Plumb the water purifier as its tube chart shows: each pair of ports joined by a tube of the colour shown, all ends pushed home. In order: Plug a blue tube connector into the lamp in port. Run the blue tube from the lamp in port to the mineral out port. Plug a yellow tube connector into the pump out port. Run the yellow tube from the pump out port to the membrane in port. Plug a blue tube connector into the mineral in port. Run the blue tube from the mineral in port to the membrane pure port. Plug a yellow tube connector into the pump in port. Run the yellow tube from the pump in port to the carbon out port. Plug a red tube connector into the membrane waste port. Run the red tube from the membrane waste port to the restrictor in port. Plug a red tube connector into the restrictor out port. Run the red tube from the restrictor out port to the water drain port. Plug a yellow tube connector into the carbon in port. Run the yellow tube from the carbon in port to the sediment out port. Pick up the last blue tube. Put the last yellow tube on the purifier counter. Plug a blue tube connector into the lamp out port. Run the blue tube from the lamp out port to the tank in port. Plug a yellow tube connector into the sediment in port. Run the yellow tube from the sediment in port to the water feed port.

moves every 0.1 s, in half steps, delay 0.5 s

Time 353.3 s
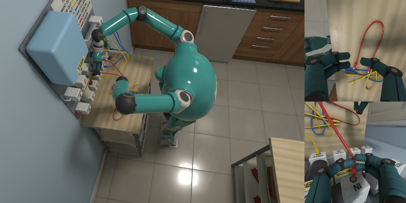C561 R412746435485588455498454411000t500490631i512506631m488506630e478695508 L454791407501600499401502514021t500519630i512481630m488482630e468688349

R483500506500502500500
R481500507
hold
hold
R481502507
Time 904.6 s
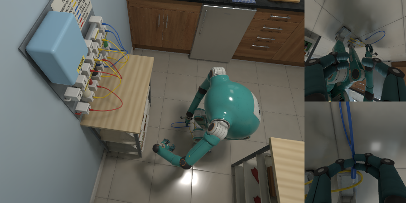C561 R593999461500600501511498599000t500490631i512505632m488506631e618889496 L541941380560571537440509579026t500522629i512479630m488479630e557860322

hold
hold
hold
hold
hold
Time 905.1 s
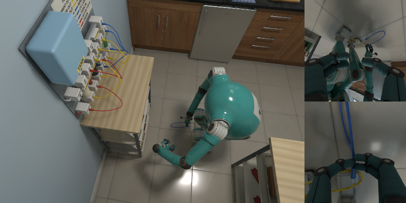C561 R593999461500600501511498599000t500490631i512505632m488506631e618889496 L541941380560571537440509579026t500522629i512479630m488479630e557860322

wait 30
R500498500
R498496501e509502501
R498496501
R500494500e513500500
R499492503
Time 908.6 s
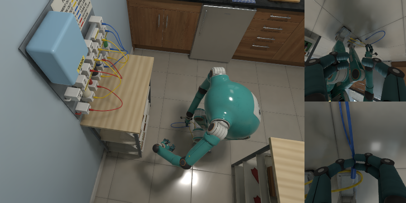C561 R593999461500600501511498599000t500490631i512505632m488506631e618889496 L541941380560571537440509579026t500522629i512479630m488479630e557860322

R498492501
R496490501
R496488499
R497492499
hold
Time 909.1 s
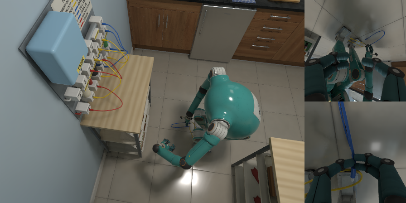C561 R592999461500600501512499599000t500490630i512505632m488506631e620889497 L541941380560571537440509579026t500522629i512479630m488479630e557860322

hold
hold
hold
hold
hold
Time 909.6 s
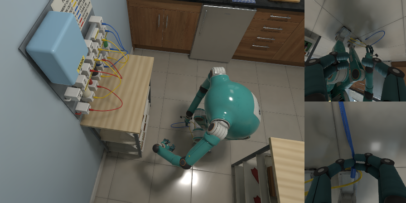C561 R592999461500600501511498599000t500490630i512505632m488506631e621889499 L541941380560571537440509579026t500522629i512479630m488479630e558860322

hold
hold
hold
hold
hold
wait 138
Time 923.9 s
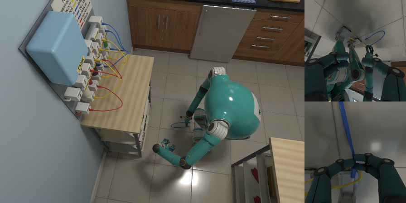C561 R592999461500600501511498599000t500490630i512505632m488506631e621889499 L541941380560571537440509579026t500522629i512479630m488479630e557860322

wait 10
R500498500499496503500
R502496499499492503500
R502494499497488503500
R499492498496484506500
R501492497494482506500
R501492497494480506500
R501492497494480506500
R501492496494480506500
R501492496494480506500
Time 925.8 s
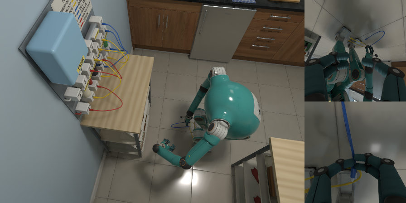C561 R592999461498600500504500600000t500490630i512505632m488506631e622888501 L541941380560571537440509579026t500522629i512479630m488479630e557860322

R502494495494480506500e497494520
R501494497494480506500
R501494496494480508500
R500494494493480509500
R502496495494480506500
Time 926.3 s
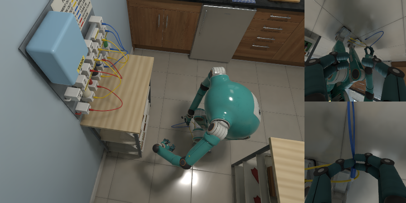C561 R592999460492599493485506599000t500490630i512505632m488506631e623887506 L541941380560571537440509579026t500522629i512479630m488479630e558860322

R501498496494480506500
R500498494494480506500
R502498495494480506500
R502498495494480506500
R502498495494480506500e486494509
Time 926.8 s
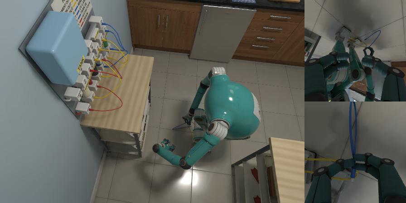C561 R592999458487598485466509594000t500490630i512505632m488506631e622886510 L541941380560571537440509579026t500522629i512479630m488479630e557860321

R502500493494482506500
R504500494494482506500
R504500494492480507500
R504502494494480506500
R507502491494480506500
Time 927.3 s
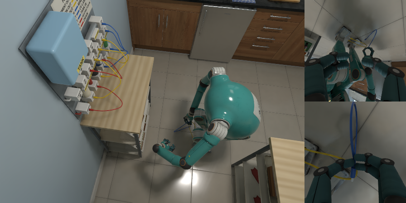C561 R592999456485596477448512585000t500490630i512505632m488506631e620884513 L541941380560571537440509579026t500522629i512479630m488479630e557860321

R509500488494480506500
R507502491494480506500
R507504491494480506500
R509504490494480506500
R511504490494480506500t500506497i500495497m500496498
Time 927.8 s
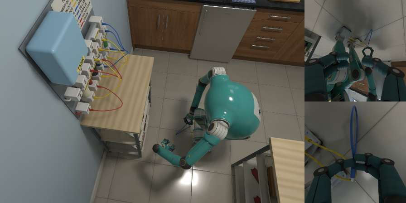C561 R593999454484594469432512573000t500490630i512505632m488506631e619884514 L541941380560571537440509579026t500522629i512479630m488479630e557860322

R511504490494480506500t500504498i500496498m500497499
R513504489494480506500
R513506489494480506500t500504497
R511506490494482506500
R508504493496486506500
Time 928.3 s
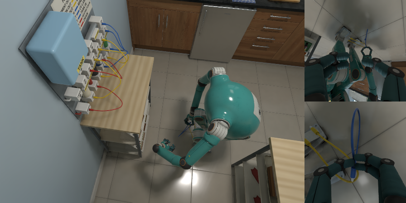C561 R596999451484590460419511557000t500490630i512505632m488506631e617884513 L541941380560571537440509579026t500522629i512479630m488479630e557860322

R506502494497490503500
R505502496499492503500
hold
hold
hold
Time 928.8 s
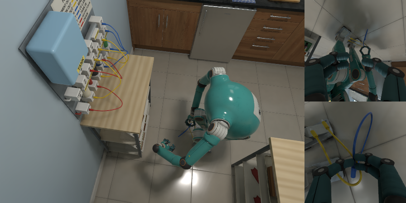C561 R599999448487587453409508541000t500490631i512506632m488506631e617885511 L541941380560571537440509579026t500522629i512479630m488479630e557860322

hold
hold
hold
hold
hold
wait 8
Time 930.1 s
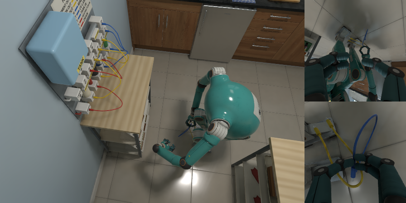C561 R600999447487587451407507537000t500490631i512506632m488505631e616885510 L541941380560571537440509579026t500522629i512479630m488479630e557860322

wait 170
R500502500
R500506500
R500508500
R500508500
R502510499
R502510499
R502506499
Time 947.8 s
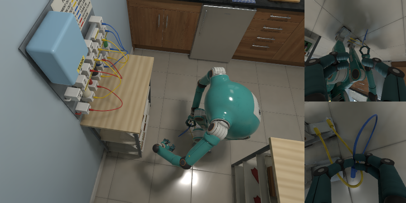C561 R600999447487587451407507537000t500490631i512506632m488505631e616885510 L541941380560571537440509579026t500522629i512479630m488479630e557860322

R500504500
R499502503
R496500506
R494500508
R493500509
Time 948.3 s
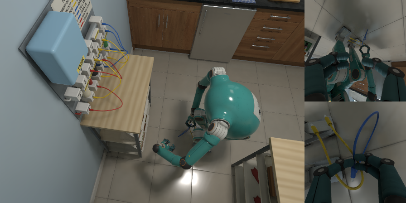C561 R600999447487586451407507537000t500490631i512506632m488505631e617886507 L541941380560571537440509579026t500522629i512479630m488479630e558860322

R491500510
R493500509
R494500508498500501500
R493500509
R493500511
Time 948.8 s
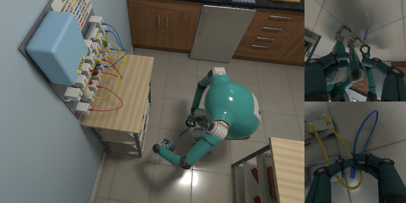C561 R599999448487587451407507537000t500490631i512506632m488505631e616886507 L541941380560571537440509579026t500522629i512479630m488479630e557860322

R493500509
R494500508
R493500509
R493500509
R493500509
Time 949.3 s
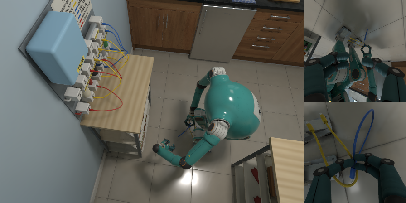C561 R597999451487586451407507537000t500490631i512506632m488505631e615886509 L541941380560571537440509579026t500522629i512479630m488479630e558860322

R493500511
R493500511
R494500508
R494500508
R493500511
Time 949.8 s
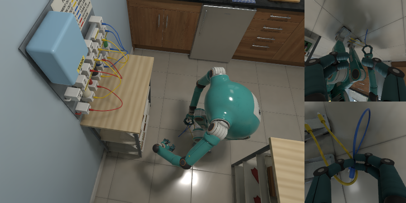C561 R595999453487586451407507537000t500490631i512506632m488505631e613885509 L541941380560571537440509579026t500522629i512479630m488479630e557860322

R493500511
R493500509
R493500509
R493500509
R492500507
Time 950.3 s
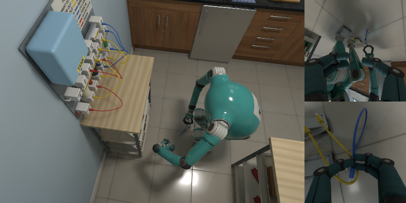C561 R594999456487586451407507537000t500490631i512506632m488505631e612884510 L541941380560571537440509579026t500522629i512479630m488479630e557860322

R492500507
R493500509
R495500510
R494500508
R496500506
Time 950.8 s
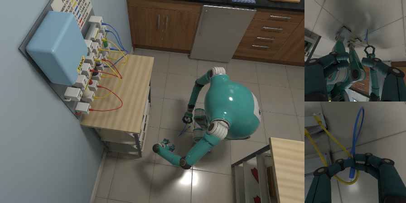C561 R592999459487586451407507537000t500490631i512506632m488505631e610884511 L541941380560571537440509579026t500522629i512479630m488479630e557860322

hold
R499500503
hold
hold
hold
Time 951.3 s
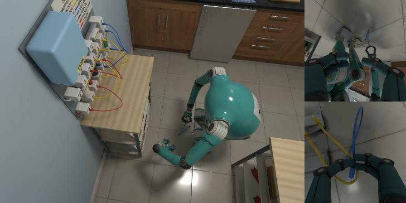C561 R590999461487586451407507537000t500490631i512506632m488505631e609883512 L541941380560571537440509579026t500522629i512479630m488479630e557860322

hold
hold
hold
R499500503
R496500506
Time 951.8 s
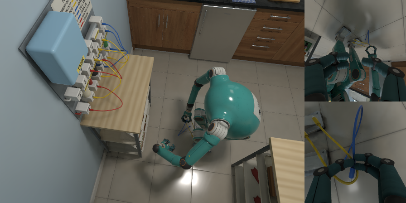C561 R590999461487586451407507537000t500490631i512506632m488505631e609883512 L541941380560571537440509579026t500522629i512479630m488479630e557860322

R493500509
R493500509
R494500508
R494500508
R493502509
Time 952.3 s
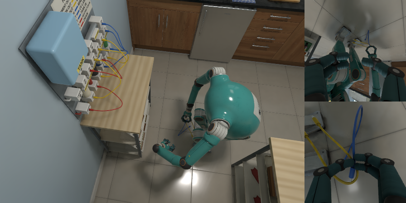C561 R589999462487586451407507537000t500490631i512506632m488505631e609883512 L541941380560571537440509579026t500522629i512479630m488479630e557860322

R493502509
R494500508
R494500508
R493500509
R492500507
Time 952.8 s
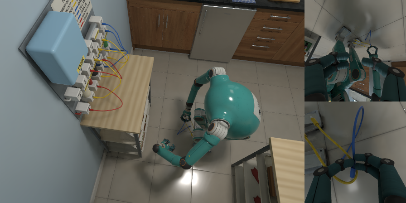C561 R587999464487586451407507537000t500490631i512505632m488505631e607883512 L541941380560571537440509579026t500522629i512479630m488479630e557860322

R493500509
R494502508
R493502509
R494500508
R494500508
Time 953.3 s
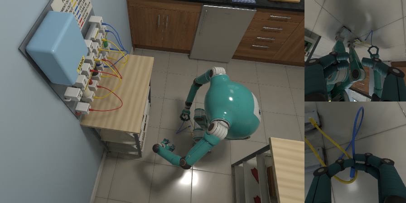C561 R586999467487586451407507537000t500490631i512505632m488505631e606882512 L541941380560571537440509579026t500522629i512479630m488479630e557860322

R493500511
R493500509
R493502509
R494502506
R494500508
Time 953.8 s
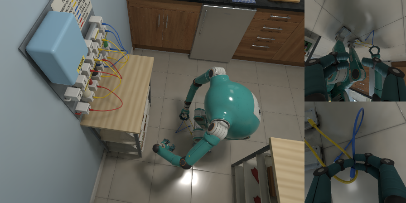C561 R584999469487586451407507537000t500490631i512505632m488505631e605882512 L541941380560571537440509579026t500522629i512479630m488479630e557860322

R493500511
R491500512
R493500509
R493500509
R493502509
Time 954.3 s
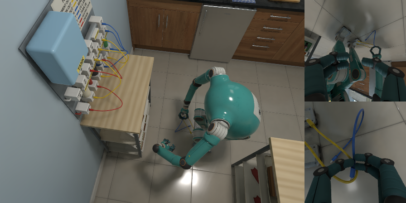C561 R582999471487586451407507537000t500490631i512505632m488505631e604882512 L541941380560571537440509579026t500522629i512479630m488479630e557860322

R494502508
R494502508
R496500506
R497500503
hold
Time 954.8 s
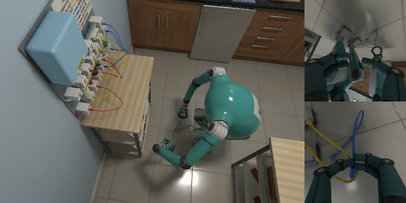C561 R580999474487586451407507537000t500490631i512505632m488505631e603882511 L541941380560571537440509579026t500522629i512479630m488479630e557860322

hold
hold
hold
hold
R500500500
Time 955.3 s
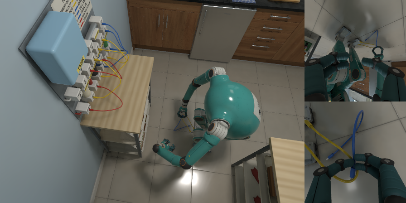C561 R579999476487586451407507537000t500490631i512505632m488505631e602882510 L541941380560571537440509579026t500522629i512479630m488479630e557860322

hold
hold
hold
hold
hold
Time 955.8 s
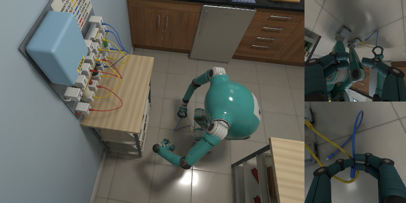C561 R579999476487586451407507537000t500489631i512505632m488505631e602882510 L541941380560571537440509579026t500522629i512479630m488479630e557860322

hold
hold
hold
hold
hold
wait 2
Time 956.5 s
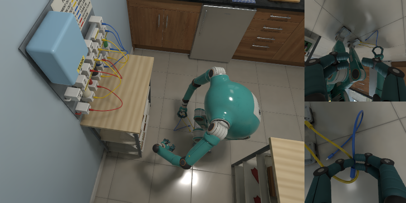C561 R579999476487586451407507537000t500489631i512505632m488505631e602882510 L541941380560571537440509579026t500522629i512479630m488479630e557860322

hold
hold
hold
hold
hold
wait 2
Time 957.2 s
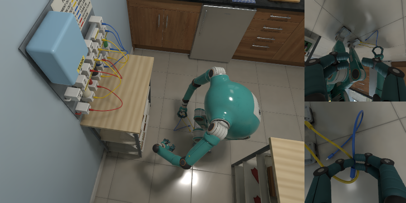C561 R579999476487586451407507537000t500489631i512505632m488505631e602882510 L541941380560571537440509579026t500522629i512479630m488479630e557860322

hold
hold
hold
hold
hold
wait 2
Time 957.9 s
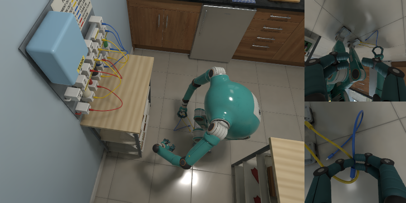C561 R579999476487586451407507537000t500489631i512505632m488505631e602882510 L541941380560571537440509579026t500522629i512479630m488479630e557860322

hold
hold
hold
hold
hold
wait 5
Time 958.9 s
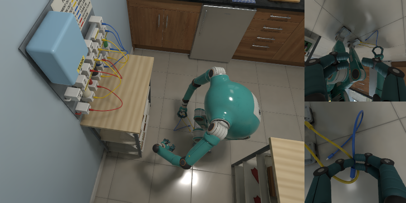C561 R579999476487586451407507537000t500489631i512505632m488505631e602882510 L541941380560571537440509579026t500522629i512479630m488479630e557860322

hold
hold
hold
hold
hold
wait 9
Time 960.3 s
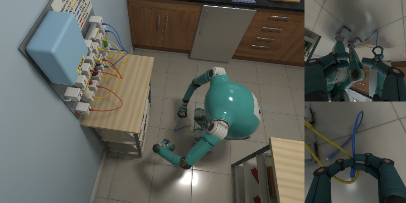C561 R579999476487586451407507537000t500489631i512505632m488505631e602882510 L541941380560571537440509579026t500522629i512479630m488479630e557860322

hold
hold
hold
hold
hold
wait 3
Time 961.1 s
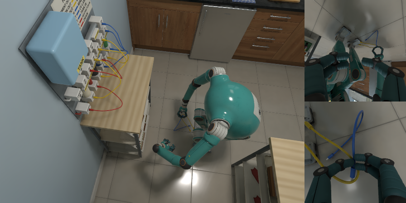C561 R579999476487586451407507537000t500489631i512505632m488505631e602882510 L541941380560571537440509579026t500522629i512479630m488479630e557860322

hold
hold
hold
hold
hold
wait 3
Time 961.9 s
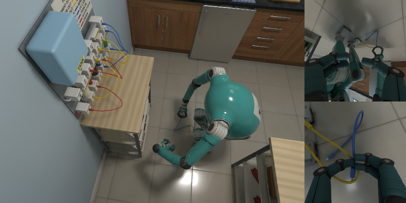C561 R579999476487586451407507537000t500489631i512505632m488505631e602882510 L541941380560571537440509579026t500522629i512479630m488479630e557860322

hold
hold
hold
hold
hold
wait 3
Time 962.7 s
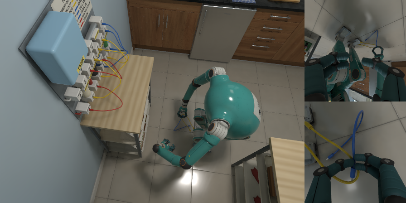C561 R579999476487586451407507537000t500489631i512505632m488505631e602882510 L541941380560571537440509579026t500522629i512479630m488479630e557860322

hold
hold
hold
hold
hold
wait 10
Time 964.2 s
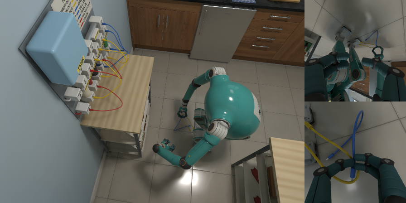C561 R579999476487586451407507537000t500489631i512505632m488505631e602882510 L541941380560571537440509579026t500522629i512479630m488479630e557860322

hold
hold
hold
hold
hold
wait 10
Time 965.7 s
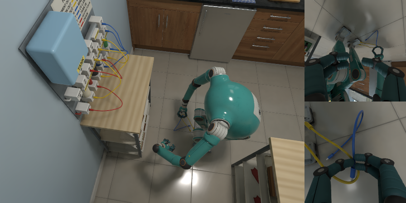C561 R579999476487586451407507537000t500489631i512505632m488505631e602882510 L541941380560571537440509579026t500522629i512479630m488479630e557860322

hold
hold
hold
hold
hold
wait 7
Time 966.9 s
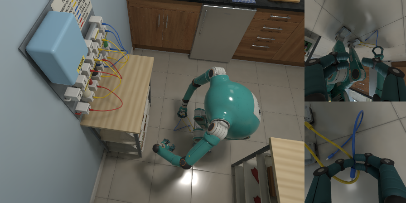C561 R579999476487586451407507537000t500489631i512505632m488505631e602882510 L541941380560571537440509579026t500522629i512479630m488479630e557860322

hold
hold
hold
hold
hold
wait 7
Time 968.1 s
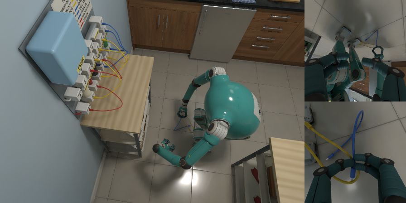C561 R579999476487586451407507537000t500489631i512505632m488505631e602882510 L541941380560571537440509579026t500522629i512479630m488479630e557860322

hold
hold
hold
hold
hold
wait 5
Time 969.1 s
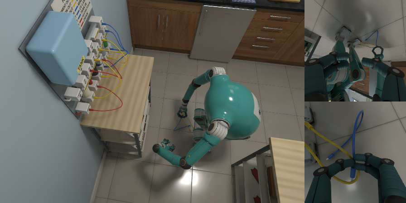C561 R579999476487586451407507537000t500489631i512505632m488505631e602882510 L541941380560571537440509579026t500522629i512479630m488479630e557860322

hold
hold
hold
hold
hold
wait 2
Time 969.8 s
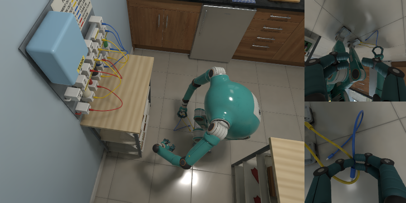C561 R579999476487586451407507537000t500489631i512505632m488505631e602882510 L541941380560571537440509579026t500522629i512479630m488479630e557860322

hold
hold
hold
hold
hold
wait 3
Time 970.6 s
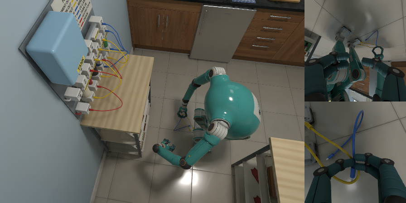C561 R579999476487586451407507537000t500489631i512505632m488505631e602882510 L541941380560571537440509579026t500522629i512479630m488479630e557860322

hold
hold
hold
hold
hold
hold
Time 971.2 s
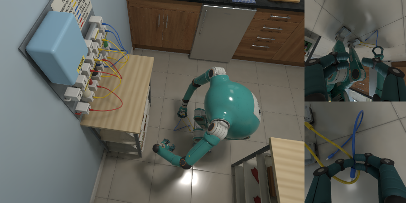C561 R579999476487586451407507537000t500489631i512505632m488505631e602882510 L541941380560571537440509579026t500522629i512479630m488479630e557860322

hold
hold
hold
hold
hold
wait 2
